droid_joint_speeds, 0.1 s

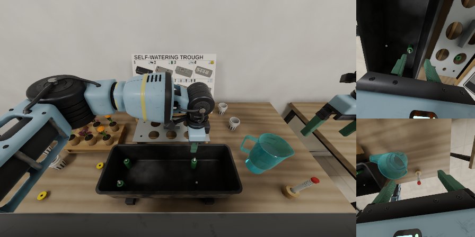R joints 0 113 14 112 110 -80 26, 381 -448 1100, 0 0 -100, 0 -100 0, 110. L joints 106 4 -95 91 -90 85 -3, 413 -57 990, 0 0 -100, 100 0 0, 46. Torso joints 484. Base. Head 0 46. Camera 137 0 1408, 70 0 -72, 0 -100 0

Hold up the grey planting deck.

[0.02, -0.01, -0.01, 0.01, -0.01, -0.01, 0.00, 0.00, -0.01, 0.17, 0.01, -0.39, 0.02, 0.02, -0.56, 0.58, 0.000, 0.000, 0.000, 0.00, 0.00, 0.00]
